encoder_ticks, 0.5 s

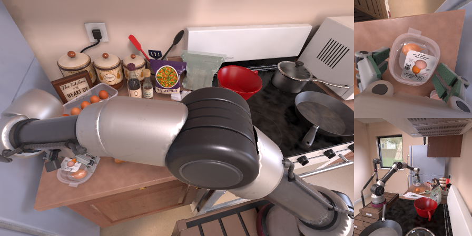R joints -66 47 66 0 67 89, 609 535 41, 0 0 -100, 39 92 0, 107. Camera 291 320 584, 61 -22 -76, -25 -96 7
1296,2582,2794,2048,2811,3058,107

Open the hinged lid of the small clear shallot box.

1296,2584,2799,2048,2804,3058,107
